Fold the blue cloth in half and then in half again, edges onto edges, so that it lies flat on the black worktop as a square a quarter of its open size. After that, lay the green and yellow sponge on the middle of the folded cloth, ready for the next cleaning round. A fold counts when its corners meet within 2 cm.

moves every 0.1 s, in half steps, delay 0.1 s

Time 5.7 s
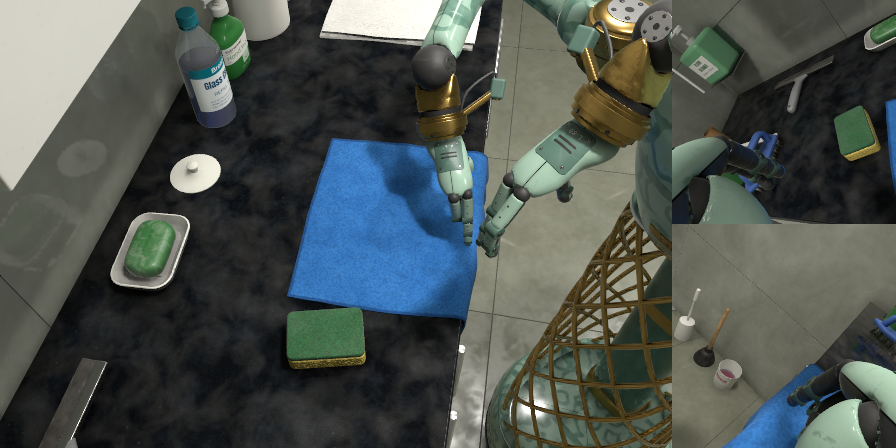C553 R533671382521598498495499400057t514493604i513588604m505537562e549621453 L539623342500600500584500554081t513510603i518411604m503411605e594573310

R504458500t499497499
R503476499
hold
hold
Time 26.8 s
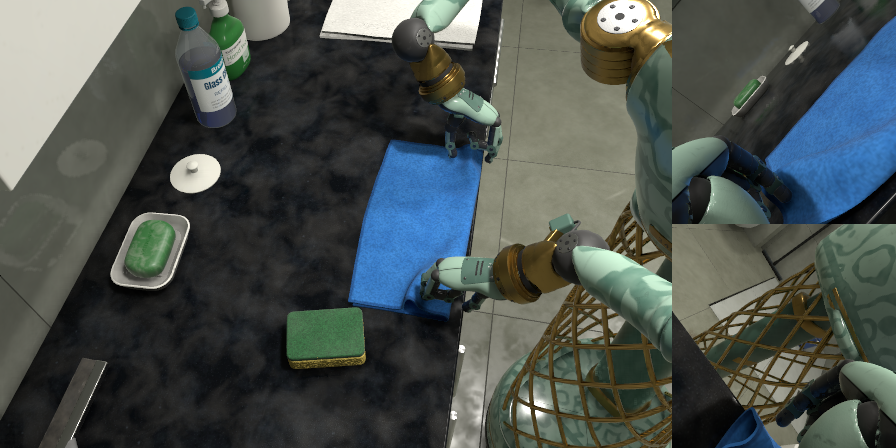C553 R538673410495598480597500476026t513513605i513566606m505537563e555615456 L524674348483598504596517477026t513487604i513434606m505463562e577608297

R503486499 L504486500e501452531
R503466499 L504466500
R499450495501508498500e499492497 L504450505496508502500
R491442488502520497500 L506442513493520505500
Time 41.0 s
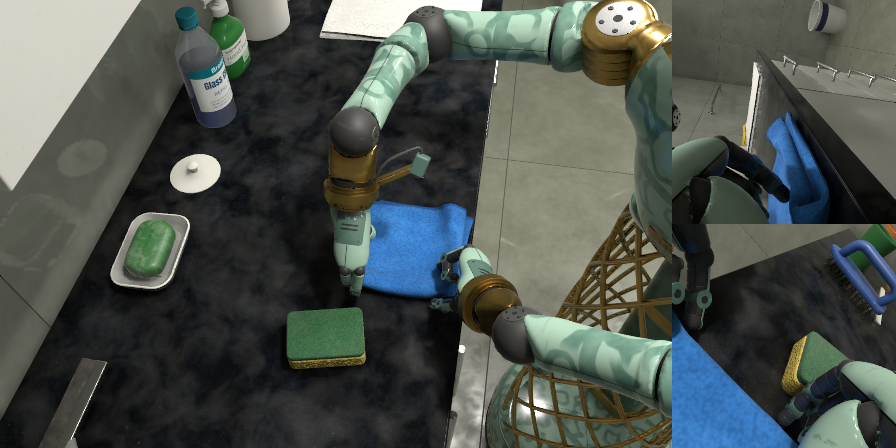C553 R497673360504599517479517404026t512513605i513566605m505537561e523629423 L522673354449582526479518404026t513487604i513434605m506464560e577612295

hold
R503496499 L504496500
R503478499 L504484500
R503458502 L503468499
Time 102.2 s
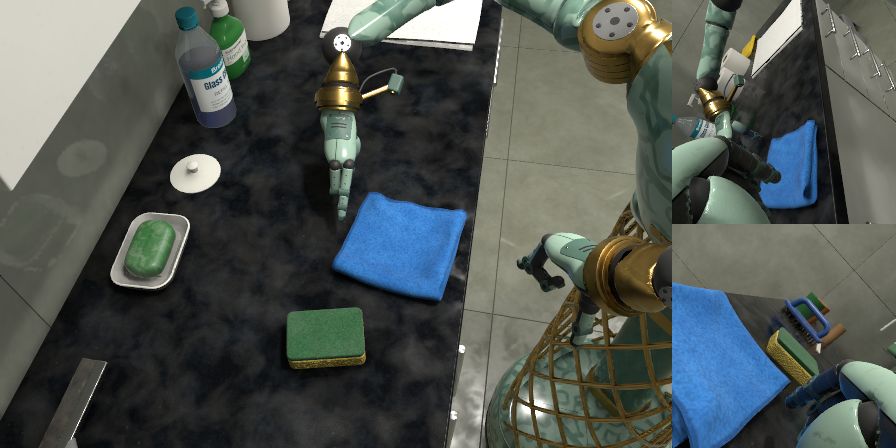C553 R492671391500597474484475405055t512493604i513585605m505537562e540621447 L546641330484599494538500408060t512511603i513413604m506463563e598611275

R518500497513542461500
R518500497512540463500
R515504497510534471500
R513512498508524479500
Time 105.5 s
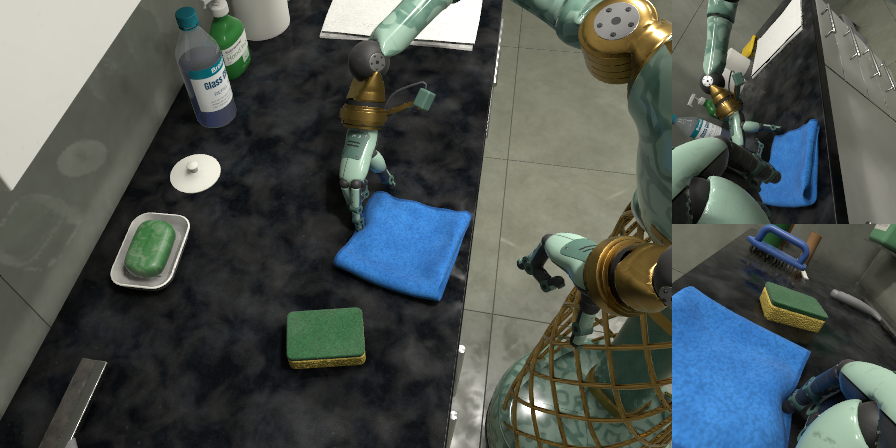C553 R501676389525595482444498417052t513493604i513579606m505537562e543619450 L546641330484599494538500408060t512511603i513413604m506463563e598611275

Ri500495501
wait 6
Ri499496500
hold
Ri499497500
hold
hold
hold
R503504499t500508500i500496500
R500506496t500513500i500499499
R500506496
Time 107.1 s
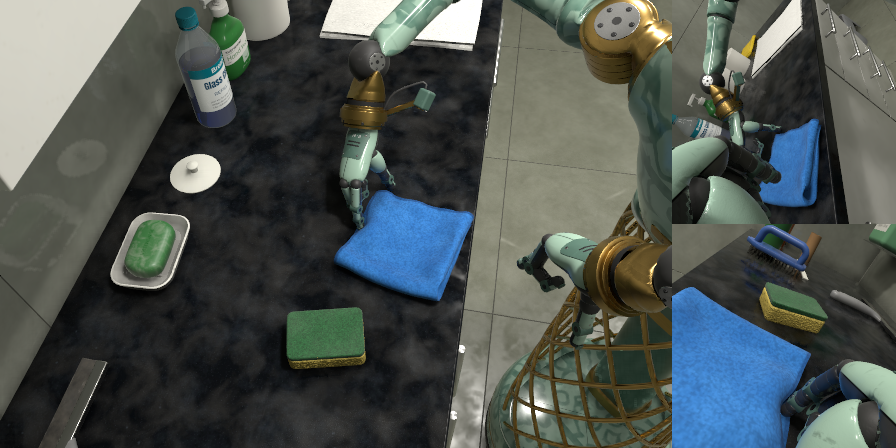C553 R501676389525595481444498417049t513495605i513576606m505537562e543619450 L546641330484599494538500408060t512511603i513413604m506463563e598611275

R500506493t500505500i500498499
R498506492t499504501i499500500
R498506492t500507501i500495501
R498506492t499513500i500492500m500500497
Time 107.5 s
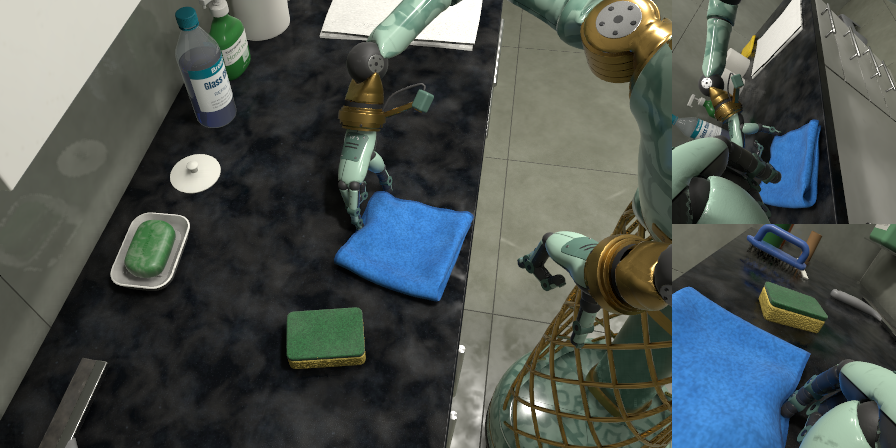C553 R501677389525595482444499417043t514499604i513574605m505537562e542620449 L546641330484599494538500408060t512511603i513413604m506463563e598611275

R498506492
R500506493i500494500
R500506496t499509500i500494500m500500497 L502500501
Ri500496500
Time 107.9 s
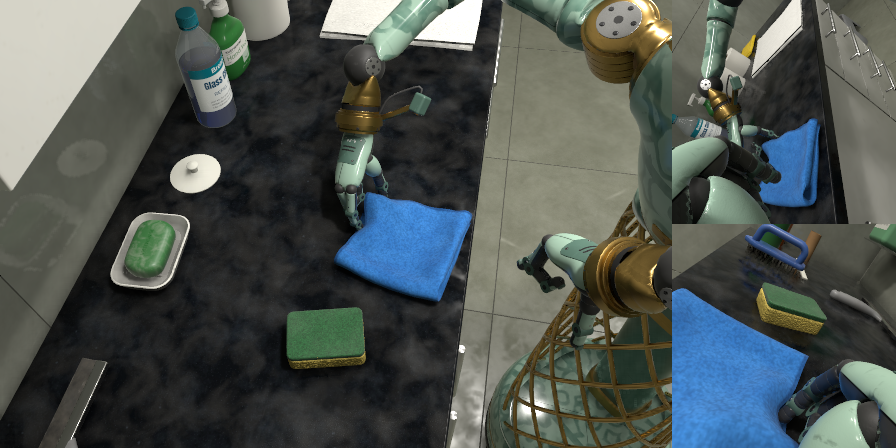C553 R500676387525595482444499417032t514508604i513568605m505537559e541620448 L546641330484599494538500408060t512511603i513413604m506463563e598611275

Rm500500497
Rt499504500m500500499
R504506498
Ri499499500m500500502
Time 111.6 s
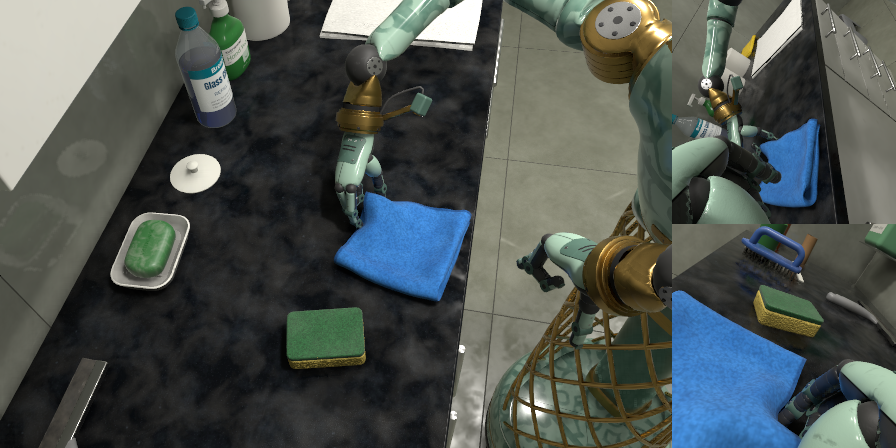C553 R500676387523595479443496418028t514510605i513565605m505537561e542620449 L546641330484599494538500408060t512511603i513413604m506463563e598611275

R501502505495520509500
R501502505499528509500t499502500
R501502505500534507500
R500502504500536507500t498502500
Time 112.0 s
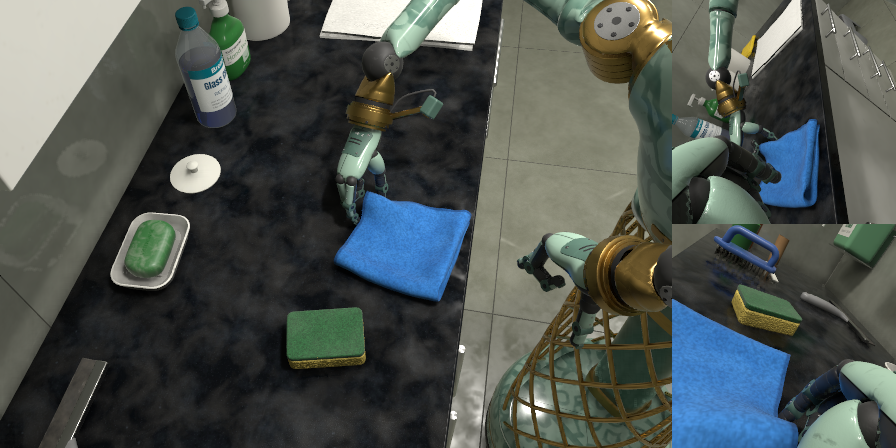C553 R499676388514595473432489427027t514511605i512565605m505537561e546617451 L546641330484599494538500408060t512511603i513413604m506463563e598611275

R500502504500534507500i500499500
R501500503498528508500t498493500i500508500m500500502
R499500502499520506500t498492500i500508500
R500502500500514504500t498491500m500500501
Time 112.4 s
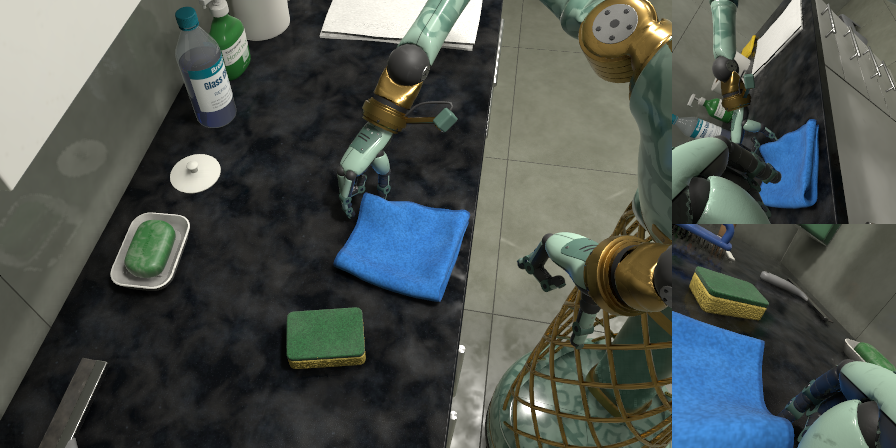C553 R498675389502596472417486445027t513512605i512566605m505537561e549615453 L546641330484599494538500408060t512511603i513413604m506463563e598611275

R502502501t498491500
R503502502499504502500
Rt499492499
hold
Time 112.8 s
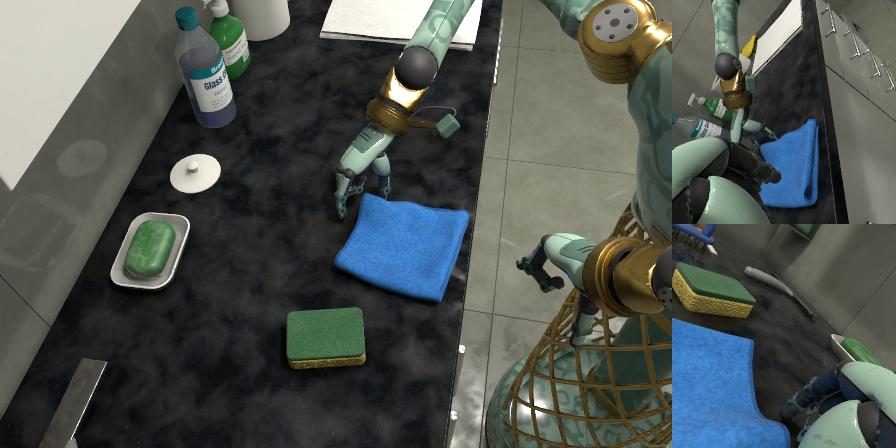C553 R498675389499596472414485451034t512508605i512573605m505537562e549615453 L546641330484599494538500408060t512511603i513413604m506463563e598611275

Rt499492499
hold
hold
hold
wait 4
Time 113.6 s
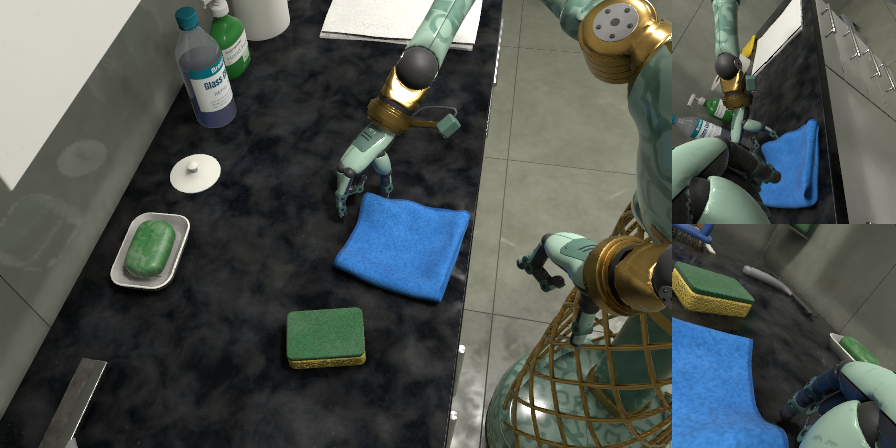C553 R498675390499596472414485451038t512504604i512573605m505537562e550615453 L546641330484599494538500408060t512511603i513413604m506463563e598611275

hold
Rt499496500
Rt500496500
Rt500497500
hold
Rt500498500
R503504499t500499500
hold
Rt500500501
Rt500501501
Rt501501501
Rt501502500
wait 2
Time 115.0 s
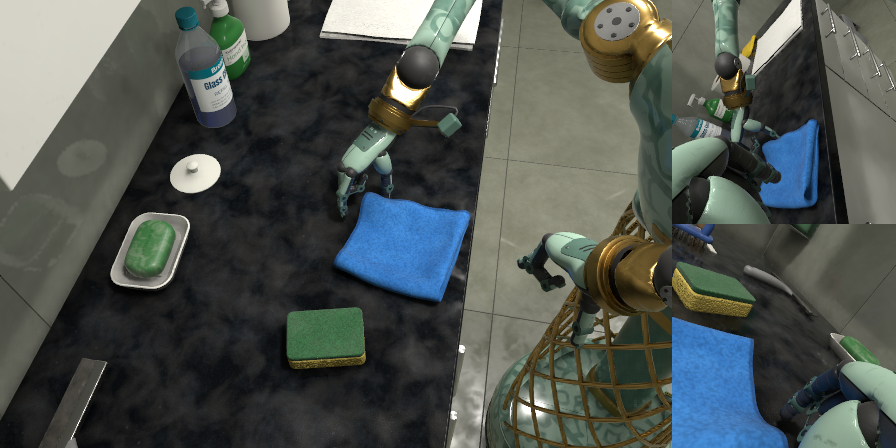C553 R498675390499596472414485451038t512504605i512573605m505537562e549615453 L546641330484599494538500408060t512511603i513413604m506463563e598611275

Rt501502500
Rt501503500
hold
Rt502504500
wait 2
Rt502504500
Rt502505500
hold
Re502512504
Rt501505501
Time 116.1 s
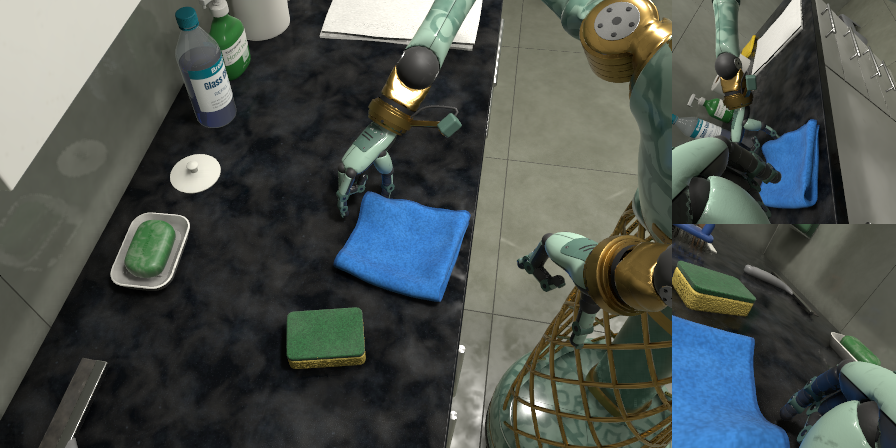C553 R498675390499596472414485451037t513505604i512573605m505537562e549615453 L546641330484599494538500408060t512511603i513413604m506463563e598611275

Re502516504
Rt501506501 L502502501
R500502500496498502500 L493506512498502503500
R501502498494496503500 L485512526495506509500
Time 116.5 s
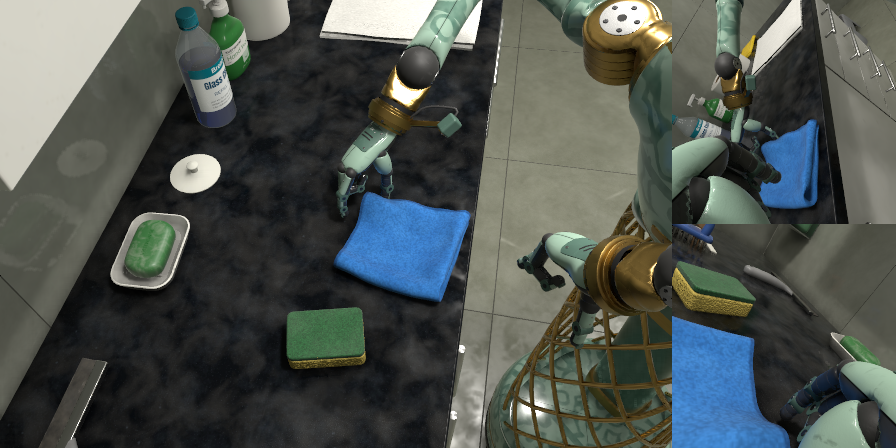C553 R498675390499596472414485451036t513506605i512573605m505537562e550618454 L546641331484598493538500408060t512511603i513413604m506463563e598612275

R501502498493494505500 L475522543494510515500
R503502499491492504500t501504500 L466530559493512519500
R504502500488490505500e503502502 L459532566492516521500
R503502499487490506500 L456534571491518523500e447512548
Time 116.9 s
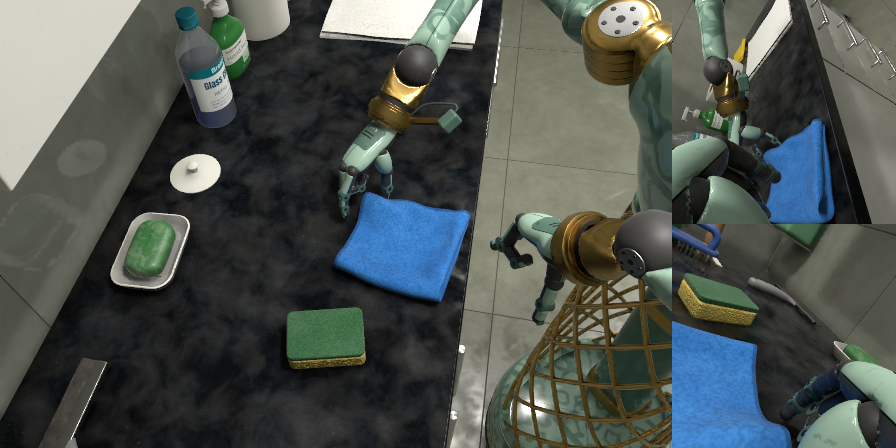C553 R499675389499594467417481447034t513508605i512573605m505537562e551617454 L539646341472596490531499405060t512511603i513413604m506463563e591611280

R503500499487490506500t500502500e503504502 L456534571491516523500e446516552
R503500499489488507500 L457534570491516523500e453518556
R501500498489486507500t499501500 L457536570491516523500e455522562
R505500496490484506500t498500500 L458536572492518525500
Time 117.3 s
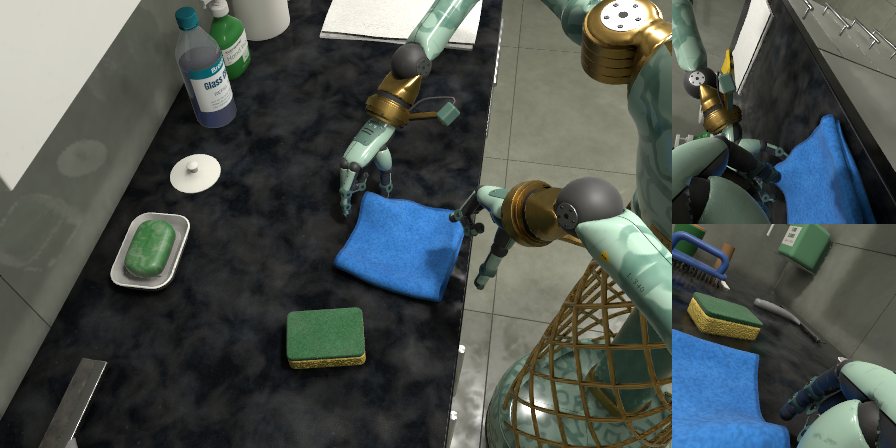C553 R499674390499591459423473442033t516509605i512573605m505537562e553618455 L528654356456589488519496402060t512511603i513413604m506463563e579614291

R505500491493482505500t496499500 L455536573492518525500
R505502491495480501500 L454538570490516524500
R505502491497480501500t496498500 L459538557493514519500e478526568
R505502491498480499500t496498499 L464538542496510514500e487532555
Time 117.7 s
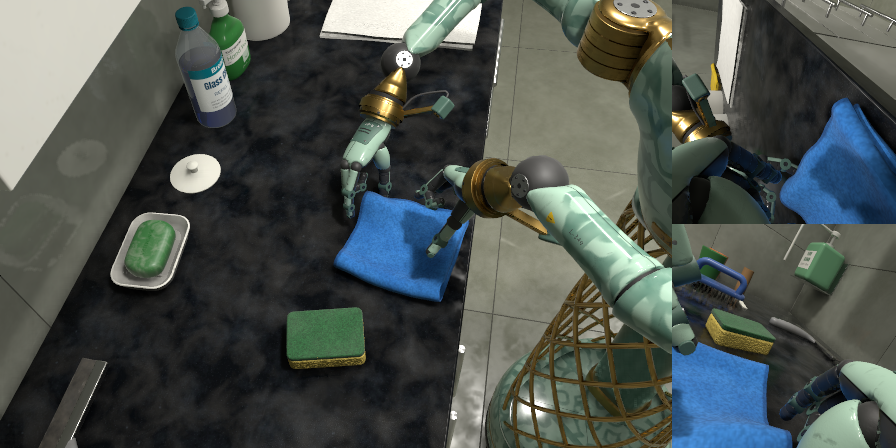C553 R499674389504589455431470434033t515509605i512573605m505537562e553623455 L517661372440579488507491401060t512511603i513413604m506463563e572618306

R505502491498480499500t495497499 L471536522498504508500e491526543
R506502494497480501500 L479530508e497524528
R506502494497482501500t495497500 L486526504e501522519
R506502494497486501500 L492526502e500514516
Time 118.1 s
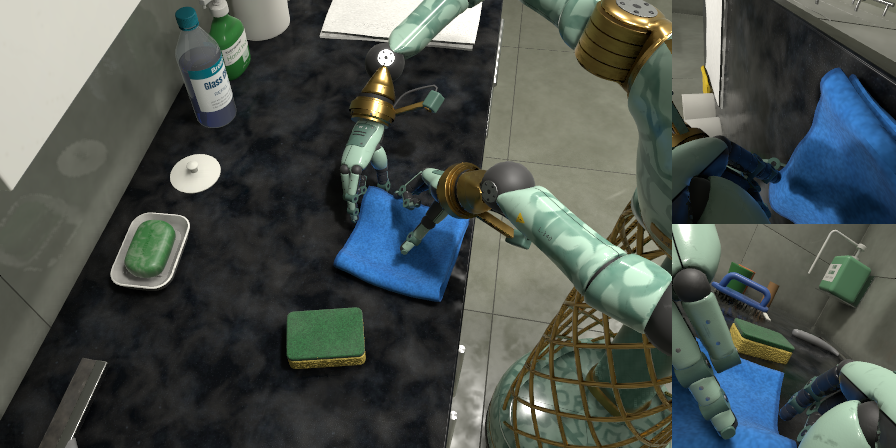C553 R500674388512589455441470425034t514508604i512573605m505537562e550624453 L511669377437577489505490401060t512511603i513413604m506463563e570624314

R506502497499488502500t495498500 L497524501e499512513
R504502498499490502500 L500520500
R504502498497492501500t494498500 L503518499
Rt494498500 L503516499
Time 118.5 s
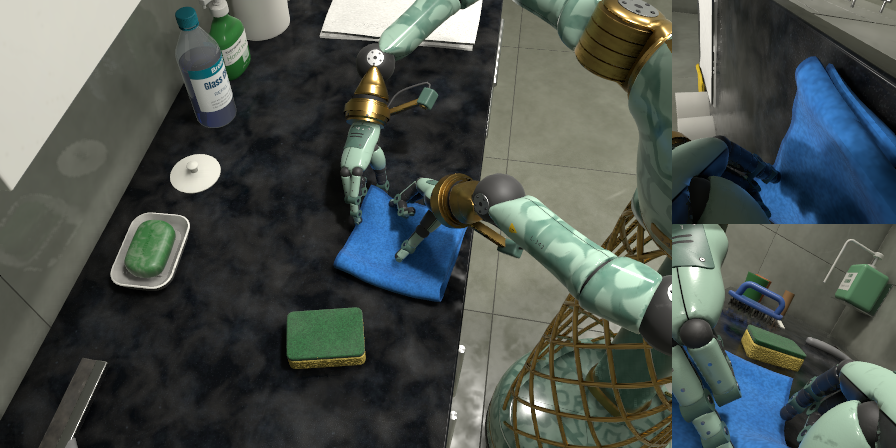C553 R500674387516588456447470420035t514507604i512573605m505537562e547624452 L510674377437576489505490401060t512511603i512413604m506463563e570627317

R504502498499498502500 L503512499i501498499
hold
Li503497499
Rt495498500
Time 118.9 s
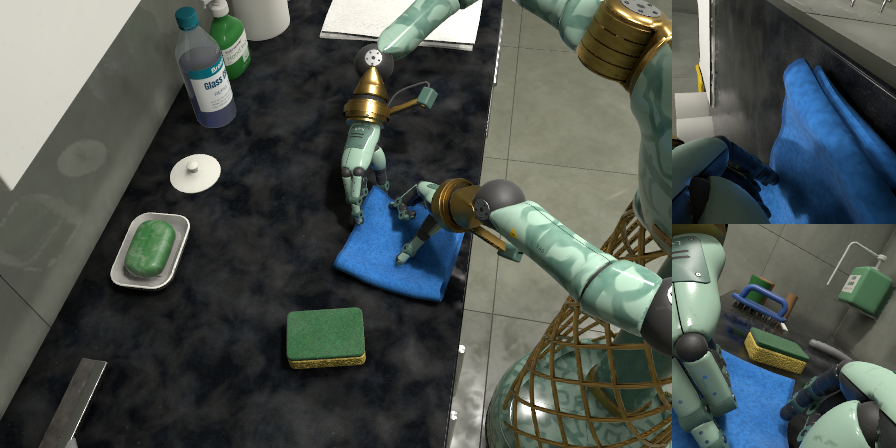C553 R501674387516588456449470420035t513507604i512573605m505537562e546623451 L510675377436576489505491401060t512511603i511413604m506463563e570628317

Li504496499
hold
Li505495499
Li505495499
Li505496499
R502504501 Li505497499
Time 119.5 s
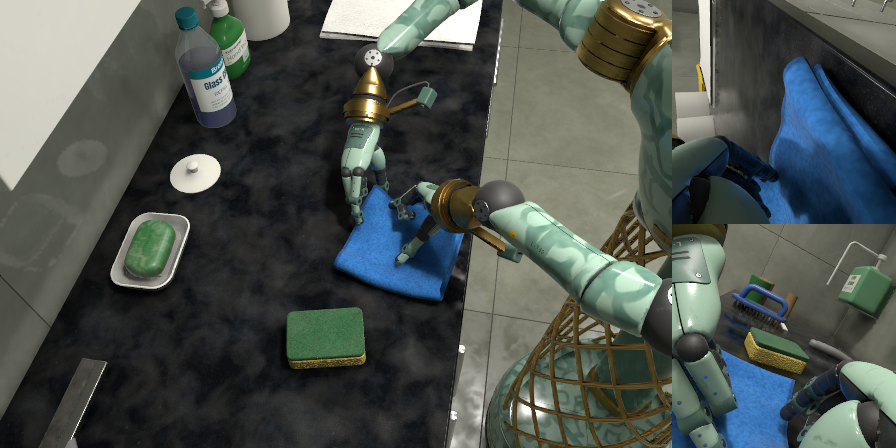C553 R501674387516588456449470420035t513507604i512573605m505537562e546623451 L510675377436576490505491401061t512511603i512410603m506463563e570628317

Rt495496500i500502500 Li505498499
R503500506t495491499i500505500 Li506497499
R504496514t495490499i500505500 L502502501i506497499
R504494521500498500500t495489499 L503500499
R505490524502498501500t497491499 L504498500
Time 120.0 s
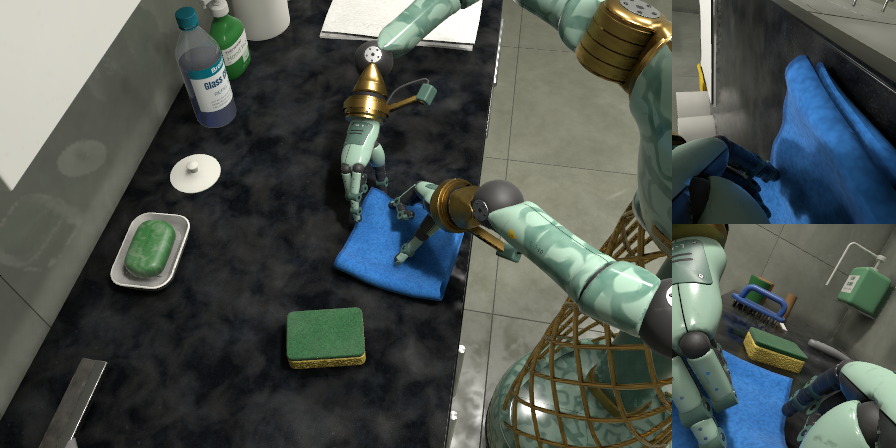C553 R501673389516588456449470420042t510502604i512577605m505537562e547624452 L509675377436576490505491401061t512510603i513411604m506463563e570628317

R500490523507496500500 L504494500
R497490521514494499500t502500500 L505490499
R493490519523490497500t504504501 L506490497497502501500
R491490520530486497500 L508488498499502502500i500496498
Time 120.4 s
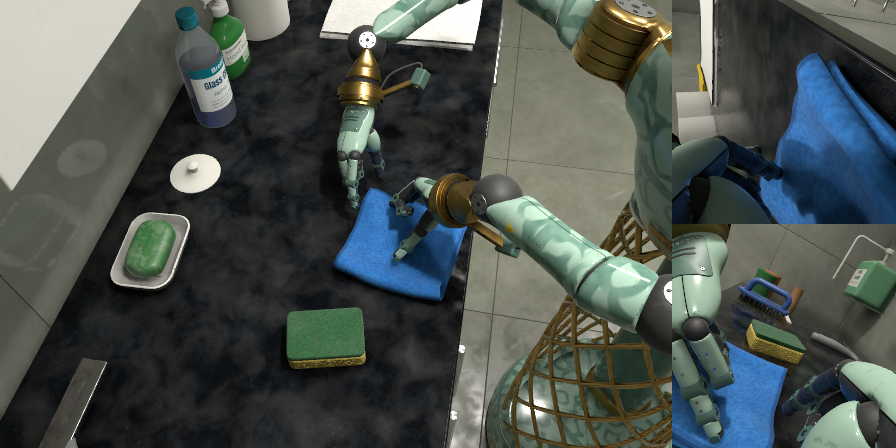C553 R499672395519591464452476416048t509496604i512578605m505537562e549624453 L509673378437577489505490401061t512510603i516412604m506463563e570627317

R489490519533486496500 L508490502500502504500
R489492519530488497500t501502500 L509494508499502509500i497498499
R494500515523492497500 L509498512499504509500i497499499
R497508510514494499500 L509500512499504509500
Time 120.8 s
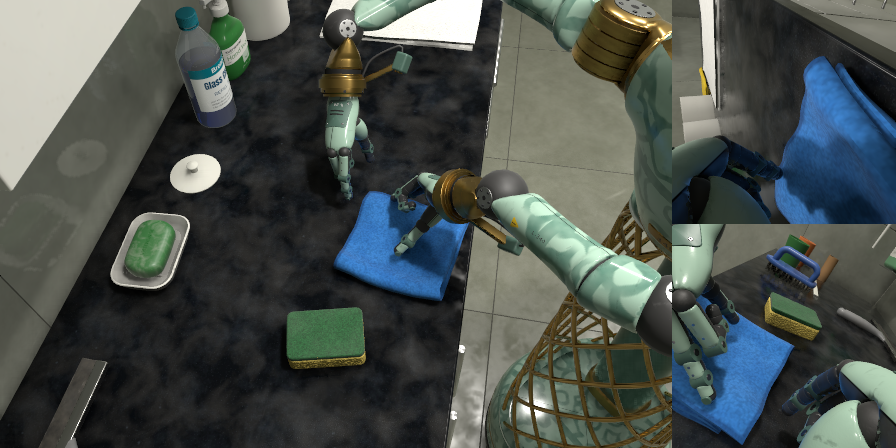C553 R496671400524596487460498409044t512500605i512578605m505537562e543621450 L510671379433574490503490401061t512510603i515411604m506463563e570626316

R500516504507496500500 L509500512499504509500
R503520502504498500500 L510500511499504509500i499498499
R504514500 L508500507
hold
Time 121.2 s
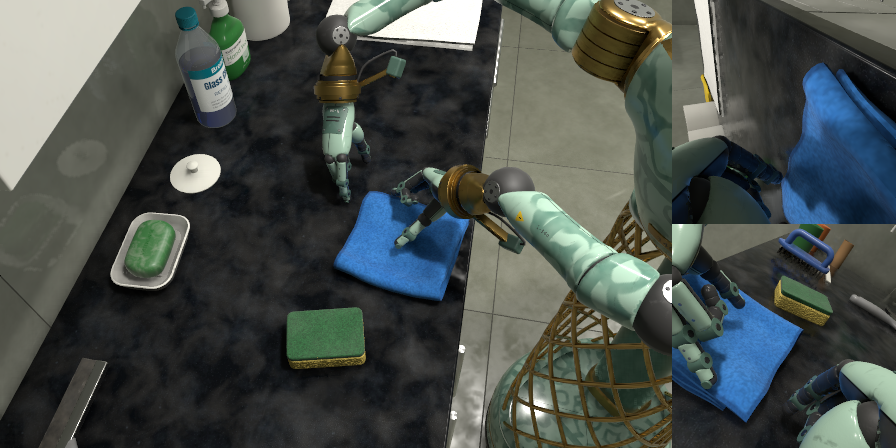C553 R495674401525597493462503408044t512501605i512578605m505537562e540620448 L510671381429570492501489401060t512510603i513414605m506463563e570627317

R505500499
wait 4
R505496496
hold
hold
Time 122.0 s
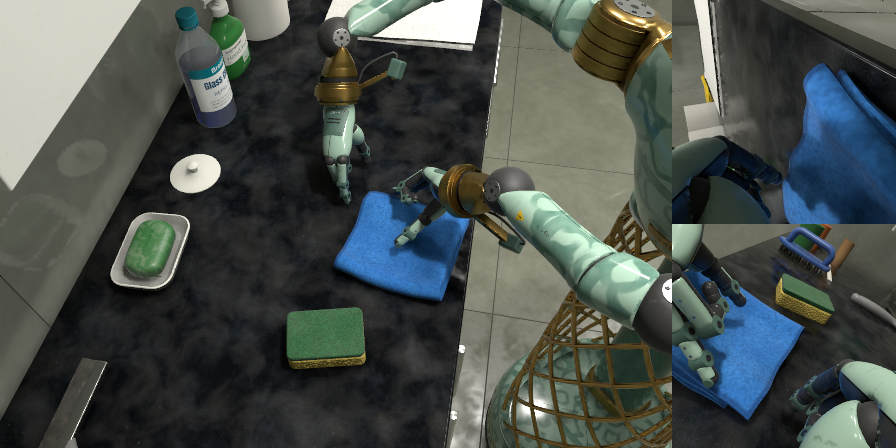C553 R496674401525597493462503408044t512501605i512578605m505537562e540620448 L510671381429569492501489401059t512510603i513414605m506463563e570627317

hold
hold
hold
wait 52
R504498498496494507500
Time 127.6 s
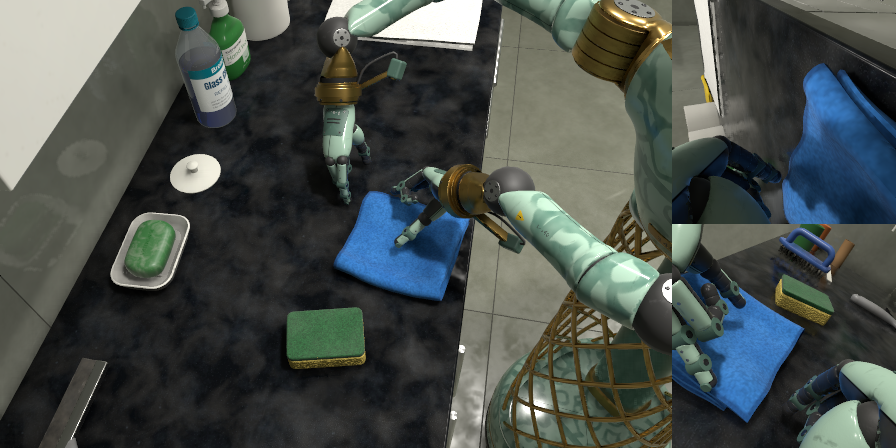C553 R496674401525597493462503408044t512501605i512578605m505537562e540620448 L510671381429569492501489401060t512510603i513412604m506463563e570627317

R500496496492486514500
R496494491487478522500
R493492489482470531500
R491492488478462538500
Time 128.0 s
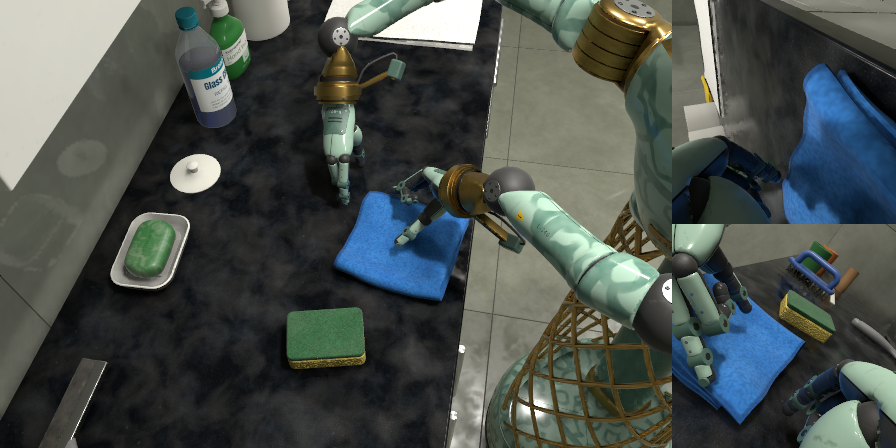C553 R494674399513598488474491404044t512501605i512578605m505537562e541620448 L510671381429569492501489401060t512510603i513412604m506463563e570627317

R489492487476460541500
R489494487476460541500
R489492487476458541500
R489492487476458541500
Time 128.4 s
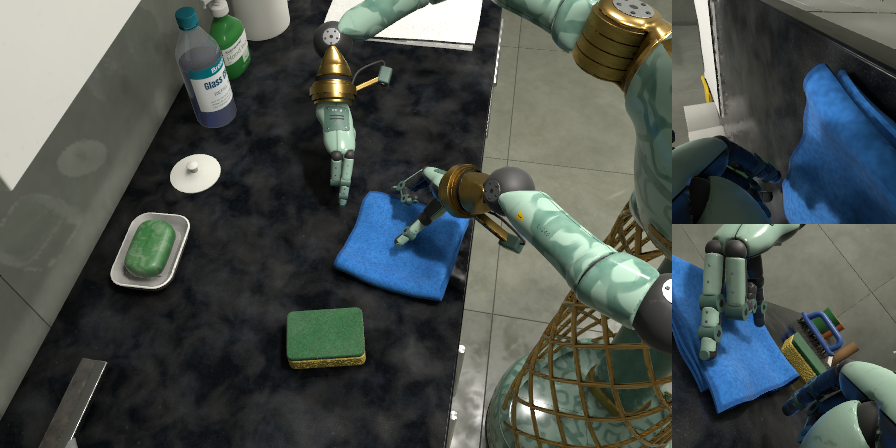C553 R490672396491595470509471405044t512501605i512578605m505537562e539620447 L510671382429569492501489401060t512510603i513412604m506463563e570627317

R489494487476460541500
R491494488480466537500
R493494489484472532500
R497496494488480521500
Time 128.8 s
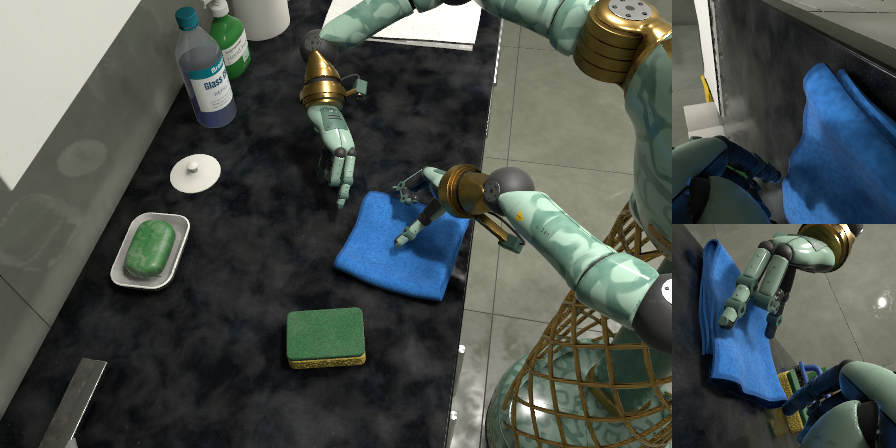C553 R486671393476584451543464417044t512501605i512578605m505537562e534620442 L510671381429569492501489401060t512510603i513412604m506463563e570627317

R500498496493488512500
R504498498496494507500
hold
hold
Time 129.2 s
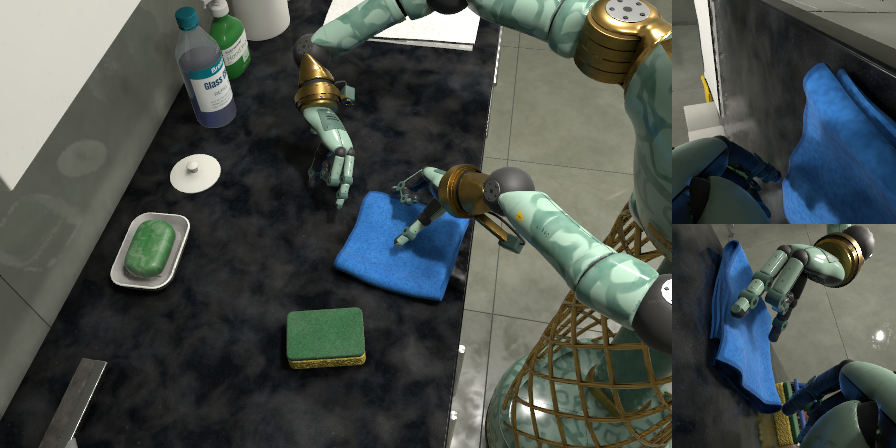C553 R485671392474579444553464424044t512501605i512578605m505537562e531621438 L510671381429569492501489401060t512510603i513412604m506463563e570627317

hold
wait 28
R509496501506504494500 L508488498
R516496505510510487500 L513480494501500498500
R522496510516518481500 L523484488501498494500
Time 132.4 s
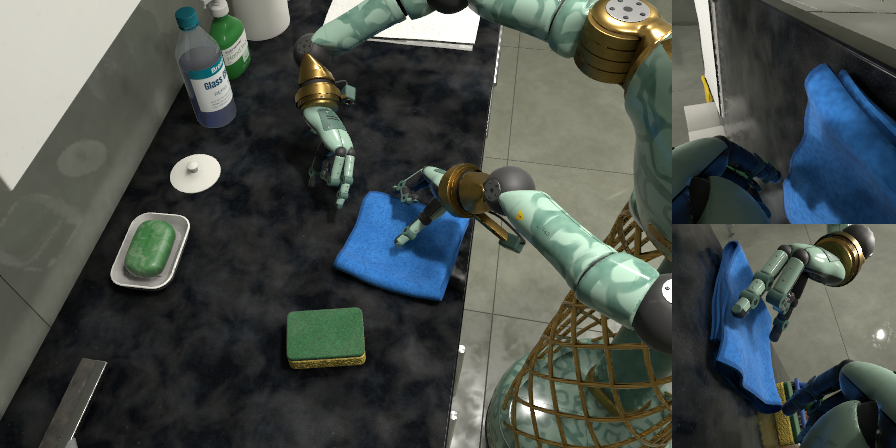C553 R485671393474580446551464422044t512501605i512578605m505537562e532621439 L510670381429569492501489401060t512510603i513412604m506463563e570626317

R526494515521526473500 L531492483500496488500e502496485
R529494517524530468500 L535498484499498486500e504502486
R530494520526532464500 L535500484499498486500e503500488
R530496520528534461500 L534500481501496487500e503490483
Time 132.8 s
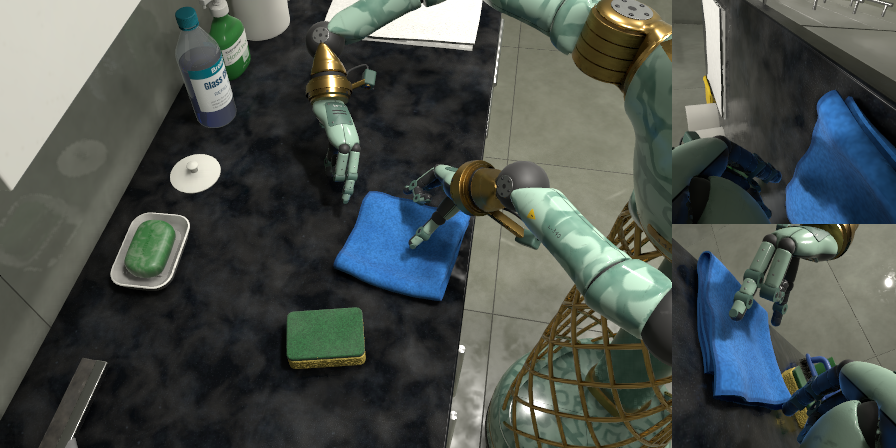C553 R490670396482591462530468410044t512501605i512578605m505537562e538620445 L515668379434575491502490401060t512510603i513412604m506463563e570625312

R530496520529534462500 L534500481502496485500e503490483
R530496520529532462500 L533500482500498484500e504496486
R530496520527532462500 L533500482499498486500
R525498517523530469500 L535498484501496487500
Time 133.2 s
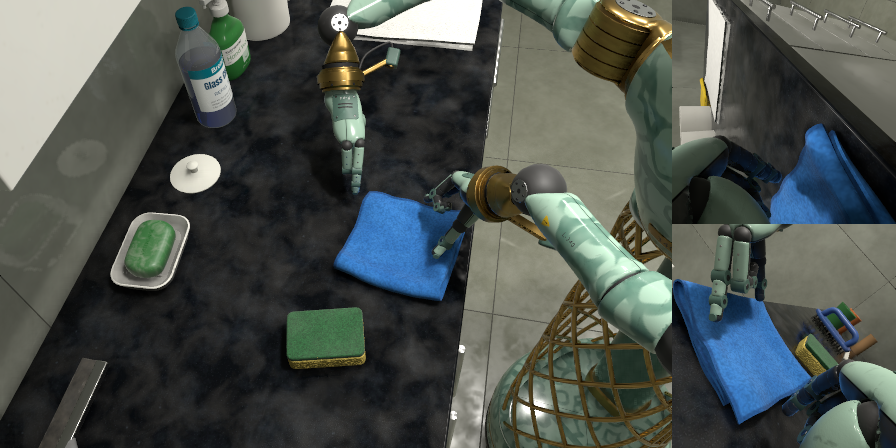C553 R496670402503599485500485401044t512501605i512578605m505537562e543621449 L522669375443582490503490401060t512510603i513412604m506463563e571623308

R520498514517524475500 L533498482501496487500
R515498511513516482500 L530500485500498488500
R512498507509508489500 L526500487499498490500
R509500501503504495500
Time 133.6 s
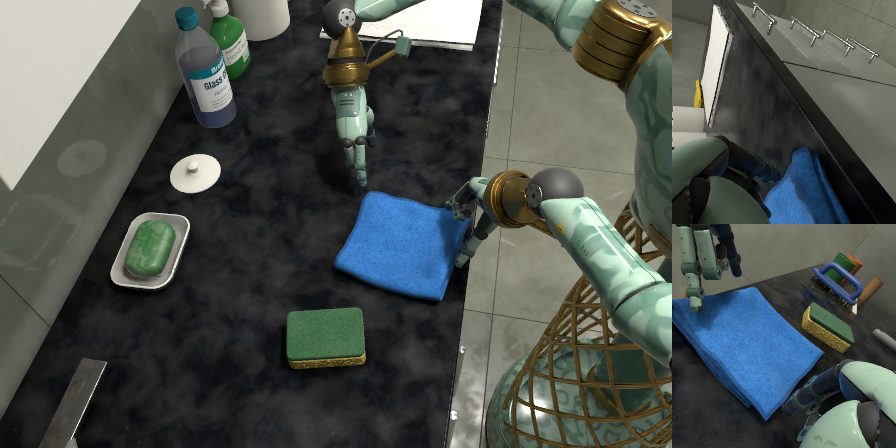C553 R500670406520598496480500402044t512501605i512578605m505537562e544621450 L529669371451587489504490401060t512510603i513412604m506463563e572622304

R505500499 L506500497
hold
hold
hold
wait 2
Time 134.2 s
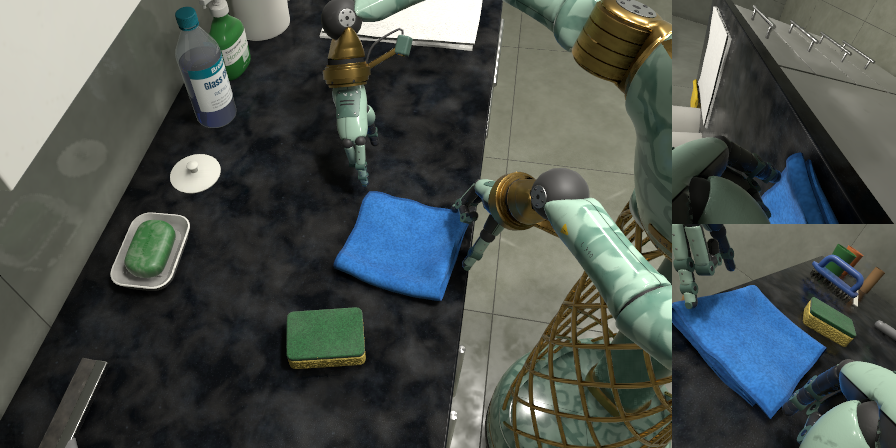C553 R500670406522597497478502402044t512501605i512578605m505537562e544621450 L530669370453588488505489401060t512510603i513412604m506463563e573621303

L503500499
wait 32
L504508498
L505514496
L505516496
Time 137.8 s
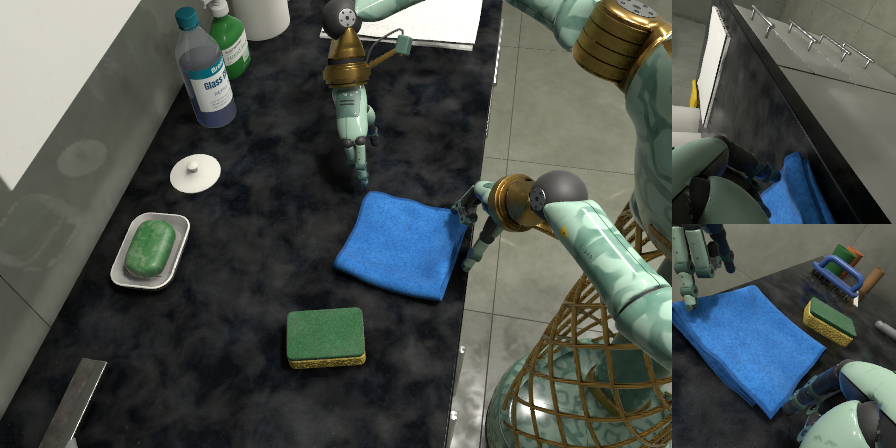C553 R500670406522597497478502402044t512501605i512578605m505537562e544621450 L530670370453588488505489401060t512510603i513412604m506463563e573621303

L506514497
L508510498
L509504496
L512502495
